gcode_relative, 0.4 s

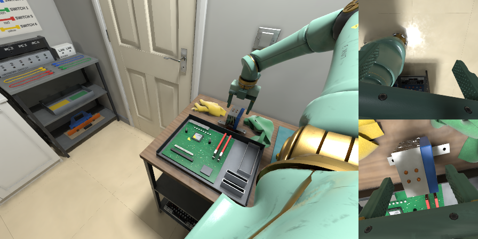R 337 -628 131, 0 0 -100, -97 -24 0, 78. L 221 520 218, 1 0 -100, 100 0 1, 110. Base. Head -43 43. Camera 124 -57 567, 53 -50 -68, -68 -73 0

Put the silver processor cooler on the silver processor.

T1 G91 G1 X1.4 Y0.3 Z-26.5 A0.0 B0.1 C0.0 S72.2
